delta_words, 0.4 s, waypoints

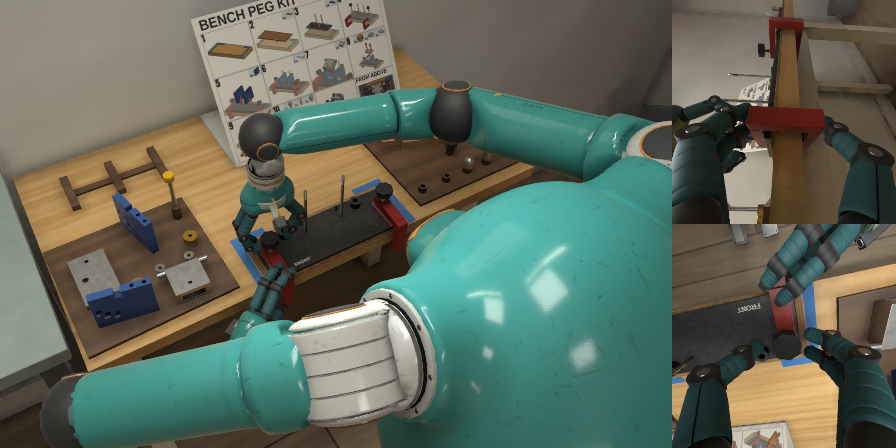R -89 872 725, 0 100 1, -92 1 -39, 44, tips 0 -31 145, 12 30 147, -12 30 147. L -64 943 669, 44 1 90, 0 100 -1, 70, tips 0 46 145, 12 -42 147, -12 -41 147. Base. Camera 934, 2 75 66, 100 -3 0

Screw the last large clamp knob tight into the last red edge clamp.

R left 1 away 1 ccw 51 tipright 1 open 1t500500500i500500500m500500500 L up 1 tipaway 0 close 15t500474496i500516498m500516498 B500500500
